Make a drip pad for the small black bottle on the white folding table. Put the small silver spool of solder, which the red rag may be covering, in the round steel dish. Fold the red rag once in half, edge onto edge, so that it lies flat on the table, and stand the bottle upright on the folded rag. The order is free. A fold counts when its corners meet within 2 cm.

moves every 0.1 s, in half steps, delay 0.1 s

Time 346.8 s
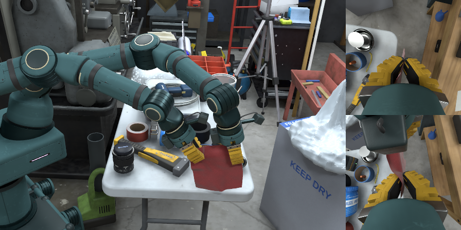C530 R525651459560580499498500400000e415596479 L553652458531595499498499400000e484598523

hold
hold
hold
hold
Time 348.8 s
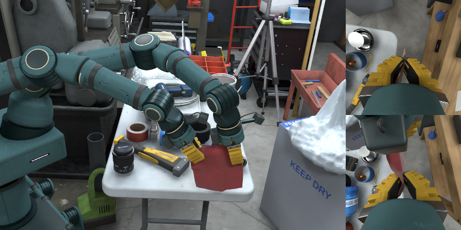C530 R525651459560580499499500400000e415596479 L553652458531595499498499400000e484598523

hold
hold
hold
hold
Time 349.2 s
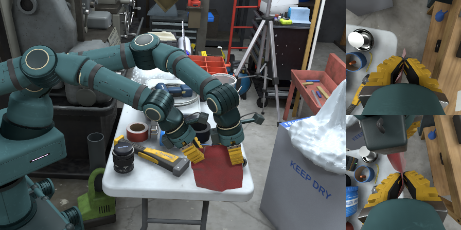C530 R525651459560580499498500400000e415596479 L553652458531595499498499400000e484598523

hold
hold
hold
hold
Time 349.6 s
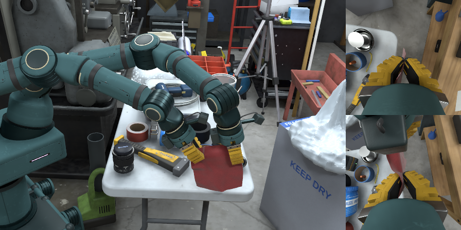C530 R525651459560580499498500400000e415596479 L553652458531595499498499400000e484598523

hold
hold
hold
hold
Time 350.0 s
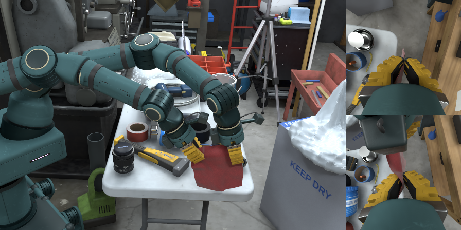C530 R525651459560580499498500400000e415596479 L553652458531595499498499400000e484598523

hold
hold
hold
hold
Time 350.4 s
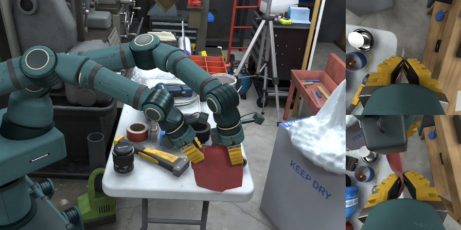C530 R525651459560580499498500400000e415596479 L553652458531595499498499400000e484598523

hold
hold
hold
hold
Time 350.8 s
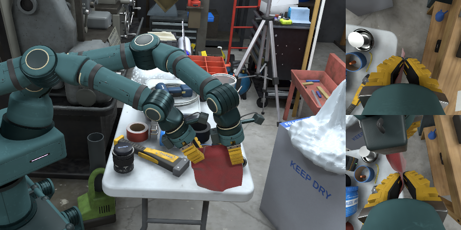C530 R525651459560580499498500400000e415596479 L553652458531595499498499400000e484598523

hold
hold
hold
hold
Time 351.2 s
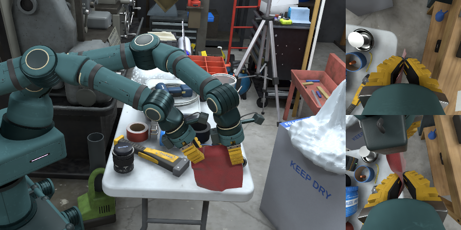C530 R525651459560580499498500400000e415596479 L553652458531595499498499400000e484598523

hold
hold
hold
hold
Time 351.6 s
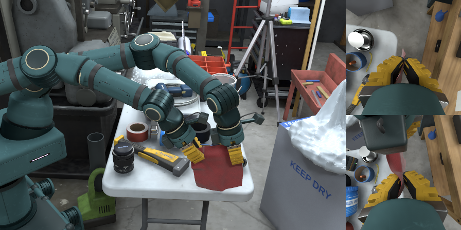C530 R525651459560580499498500400000e415596479 L553652458531595499498499400000e484598523

hold
hold
hold
hold
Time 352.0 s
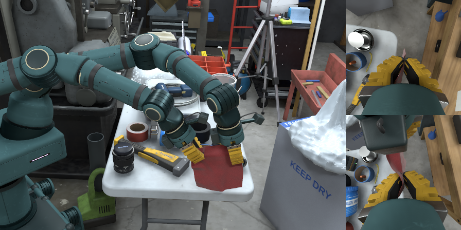C530 R525651459560580499498500400000e415596479 L553652458531595499498499400000e484598523

hold
hold
hold
hold
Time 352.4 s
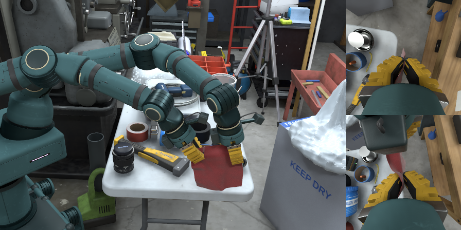C530 R525651459560580499498500400000e415596479 L553652458531595499498499400000e484598523

hold
hold
hold
hold
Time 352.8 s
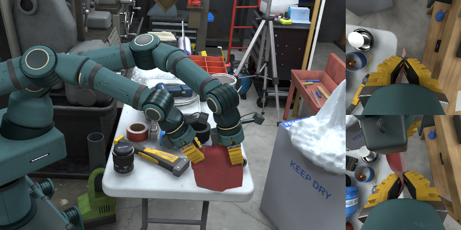C530 R525651459560580499498500400000e415596479 L553652458531595499498499400000e484598523

hold
hold
hold
hold
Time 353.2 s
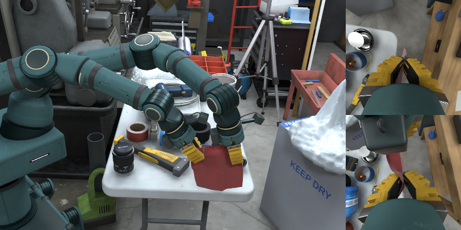C530 R525651459560580499499500400000e415596479 L553652458531595499498499400000e484598523

hold
hold
hold
hold
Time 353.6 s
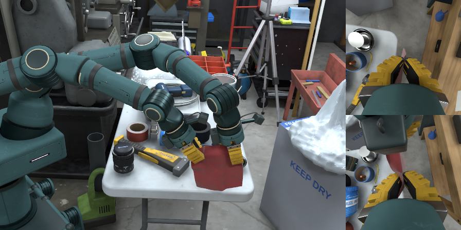C530 R525651459560580499498500400000e415596479 L553652458531595499498499400000e484598523

hold
hold
hold
hold
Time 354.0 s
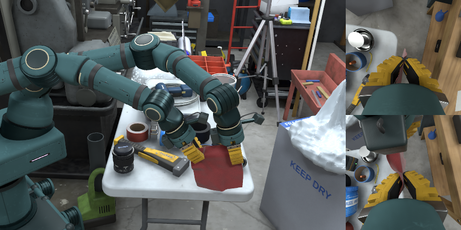C530 R525651459560580499498500400000e415596479 L553652458531595499498499400000e484598523

hold
hold
hold
hold
